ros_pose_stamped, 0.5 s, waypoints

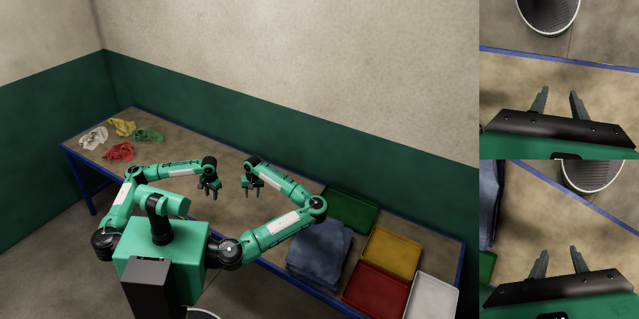R 524 -307 249, 0 -1 -100, -16 99 -1, 44. L 516 -93 230, 0 1 -100, 51 86 1, 43. Base. Camera -693 -366 1470, 77 8 -63, 10 -99 0
right_pose: {position: {x: 0.5238, y: -0.3066, z: 0.2487}, orientation: {x: 0.079, y: -0.997, z: 0.004, w: 0.002}}
right_gripper: {position: 0.0442}
left_pose: {position: {x: 0.5155, y: -0.0931, z: 0.2302}, orientation: {x: -0.265, y: -0.964, z: -0.003, w: 0.001}}
left_gripper: {position: 0.0435}
base: {forward: 0.0000, left: 0.0000, turn_left: 0.000}

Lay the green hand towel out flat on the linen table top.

right_pose: {position: {x: 0.5237, y: -0.3065, z: 0.2486}, orientation: {x: 0.077, y: -0.997, z: 0.004, w: 0.002}}
left_pose: {position: {x: 0.5152, y: -0.0939, z: 0.2293}, orientation: {x: -0.266, y: -0.964, z: -0.003, w: 0.002}}
base: {forward: 0.0296, left: 0.0600, turn_left: -0.037}
